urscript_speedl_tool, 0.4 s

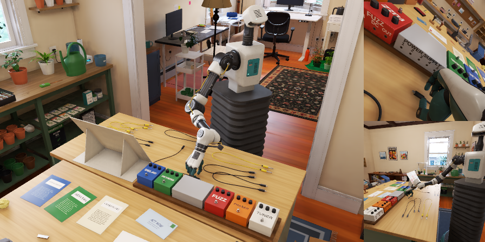R 75 1034 1288, 0 100 0, -57 0 -82, 10, tips 17 29 106, 18 65 107, 6 43 74, -10 40 66, -21 39 60. Base. Camera 1051, 0 48 88, 100 0 0

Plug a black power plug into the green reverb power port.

speedl(in_tool([0.003, 0.001, 0.035, 0.02, -0.02, 0.00]), a=5)
rq_move(230)
set_thumb([0.000, 0.000, 0.000])
set_index([0.000, 0.000, 0.000])
set_middle([0.000, 0.000, 0.000])
set_ring([0.000, 0.000, 0.000])
set_little([0.000, 0.000, 0.000])
set_base([0.000, 0.000, 0.000])
